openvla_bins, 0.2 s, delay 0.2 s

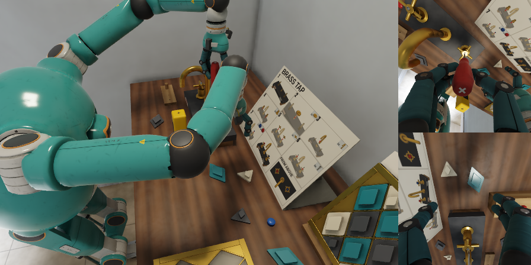R 97 10 814, 2 76 65, -97 16 -16, 104, tips 0 -61 146, 12 60 147, -12 60 147. L 54 -195 853, 2 76 65, 75 42 -51, 17, tips 0 17 145, 12 -18 146, -12 -15 145. Base. Camera 692, -2 -76 -65

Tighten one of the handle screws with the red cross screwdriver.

128 128 128 128 128 128 210 128 128 128 128 128 128 128 128 128 128 128 128 126 68 76 5 128 128 128 128 128 128 128 128 128 128 128 128
